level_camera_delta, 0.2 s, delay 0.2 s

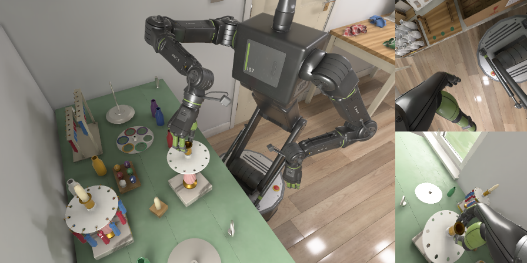R -43 601 509, 1 100 1, -58 1 -82, 22, tips 14 28 124, 25 67 126, 6 64 125, -10 42 56, -22 42 51. L 438 931 617, 60 62 50, 31 -76 58, 96, tips 15 12 123, 21 -106 124, 4 -106 125, -13 -107 122, -28 -104 102. Base. Camera 1630, -1 73 69, 100 1 0

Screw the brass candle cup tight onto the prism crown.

R504499499500600502485t504512497i498491498m500495498r500500500l501500500 L501500500 B500500500
